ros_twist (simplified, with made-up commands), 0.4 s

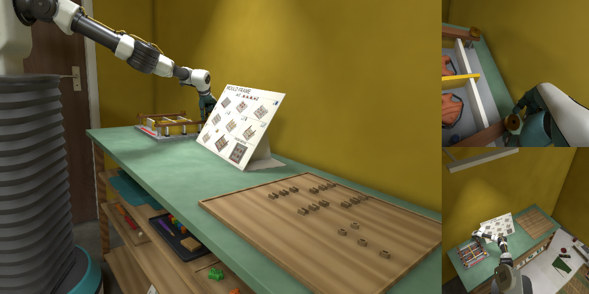R 390 -711 874, 0 -1 -100, 94 -33 0, 20, tips 15 22 124, 15 72 125, 6 43 74, -10 40 66, -22 40 59. Base. Camera -1048 -721 1126, 96 -5 -27, -4 -100 5

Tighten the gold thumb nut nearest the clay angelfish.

twist: {linear: {x: 0.001, y: -0.001, z: 0.000}, angular: {x: 0.00, y: 0.00, z: 0.00}}
gripper: {position: 0.013}
thumb: {thumb_x: 0.000, thumb_y: 0.013, thumb_z: 0.000}
index: {index_x: 0.001, index_y: -0.011, index_z: 0.000}
middle: {middle_x: 0.000, middle_y: 0.000, middle_z: 0.000}
ring: {ring_x: 0.000, ring_y: 0.000, ring_z: 0.000}
little: {little_x: 0.002, little_y: -0.003, little_z: 0.002}
cmd_vel: {linear: {x: 0.000, y: 0.000}, angular: {z: 0.000}}
